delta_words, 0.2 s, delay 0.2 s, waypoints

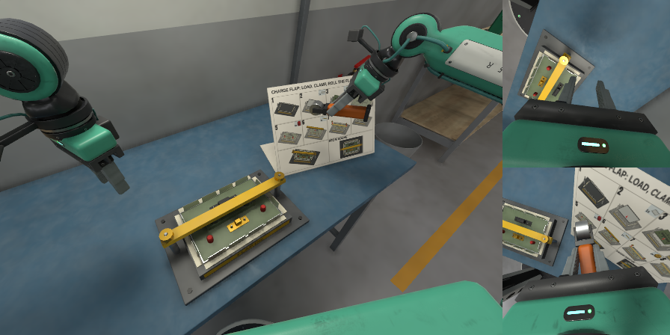R 228 276 504, -44 87 24, 47 0 88, 28. L -259 284 246, 0 100 0, -86 0 51, 41. Base. Head -10 45. Camera 1396, 0 71 70, 100 0 0

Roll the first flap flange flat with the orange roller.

R left 80 up 18 near 8 tipnear 1 ccw 32 tipright 2 close 28 L right 1 down 1 tipaway 0 B500501500 E500500
